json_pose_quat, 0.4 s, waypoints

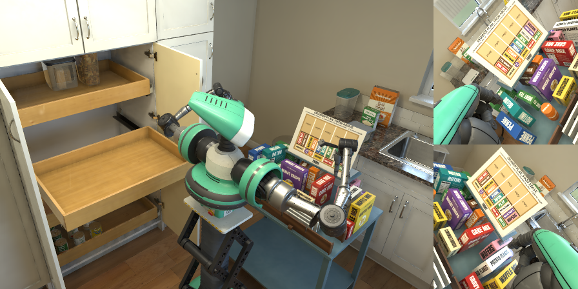R 407 -317 1275, 9 3 -100, 87 48 10, 72, tips 15 -12 123, 15 105 124, 6 44 75, -10 40 68, -21 39 61. L 411 317 1267, 9 -3 -100, -88 47 -9, 72, tips 15 12 123, 15 -105 124, 6 -44 75, -10 -40 66, -21 -39 60. Base. Camera -923 -913 2153, 60 62 -50, 74 -67 4
{"right": {"position": [0.407, -0.317, 1.275], "rotation": [0.031, 0.511, 0.858, 0.038], "gripper": 0.072, "thumb": [0.015, -0.012, 0.123], "index": [0.015, 0.105, 0.124], "middle": [0.006, 0.044, 0.075], "ring": [-0.010, 0.040, 0.068], "little": [-0.021, 0.039, 0.061]}, "left": {"position": [0.411, 0.317, 1.267], "rotation": [0.028, -0.514, 0.857, -0.036], "gripper": 0.072, "thumb": [0.015, 0.012, 0.123], "index": [0.015, -0.105, 0.124], "middle": [0.006, -0.044, 0.075], "ring": [-0.010, -0.040, 0.066], "little": [-0.021, -0.039, 0.060]}, "base": [0.000, 0.000, 0.000]}

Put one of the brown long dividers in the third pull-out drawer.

{"right": {"position": [0.403, -0.312, 1.205], "rotation": [0.026, 0.556, 0.830, 0.028], "gripper": 0.044, "thumb": [0.015, 0.006, 0.124], "index": [0.015, 0.086, 0.125], "middle": [0.006, 0.043, 0.075], "ring": [-0.010, 0.040, 0.066], "little": [-0.021, 0.039, 0.060]}, "left": {"position": [0.406, 0.305, 1.199], "rotation": [0.022, -0.555, 0.831, -0.030], "gripper": 0.045, "thumb": [0.015, -0.006, 0.124], "index": [0.015, -0.086, 0.125], "middle": [0.006, -0.043, 0.075], "ring": [-0.010, -0.041, 0.066]}, "base": [0.000, 0.000, -0.001]}
